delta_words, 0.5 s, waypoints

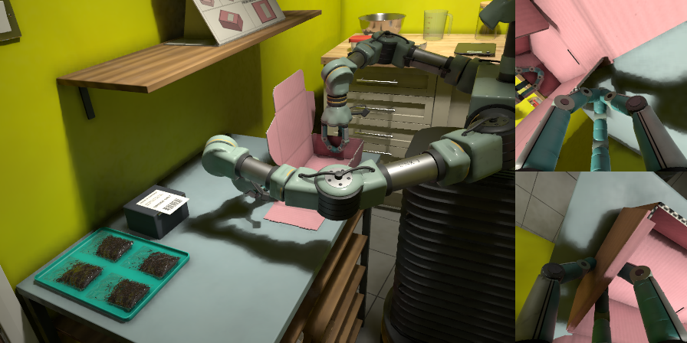R 207 576 1182, 0 100 0, -49 0 -87, 3, tips 0 -15 146, 6 4 144, -4 4 145. L -25 572 970, 40 71 58, -40 70 -59, 0, tips 0 5 147, 6 -4 146, -5 -4 147. Base. Camera 1413, -4 48 88, 100 8 0

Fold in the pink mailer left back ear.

R down 4 tipaway 0 open 10t500520489i479487483m522485481 L right 51 up 4 near 23 ccw 4 open 26t500478486i475515480m527517477 B500500500
